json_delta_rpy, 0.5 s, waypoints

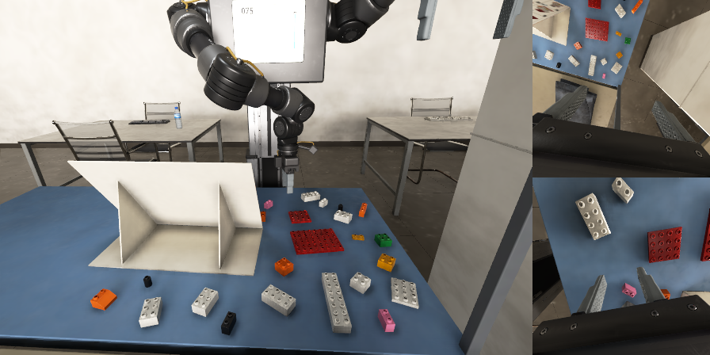R 207 54 73, 1 0 -100, 99 15 1, 52. L 565 285 491, 0 0 -100, 0 100 0, 110. Base. Camera 996 -26 436, -92 1 -38, 2 100 -2

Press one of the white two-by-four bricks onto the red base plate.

{"right": {"position": {"x": 14.1, "y": -47.1, "z": 20.6}, "rotation": {"roll": 0.0, "pitch": 0.5, "yaw": -7.6}}, "left": {"position": {"x": -66.6, "y": -2.1, "z": -78.8}, "rotation": {"roll": 0.0, "pitch": 0.0, "yaw": -14.1}, "grip": 0.45}, "base": {"forward": -0.1, "left": 0.0, "turn_left": 0.0}}
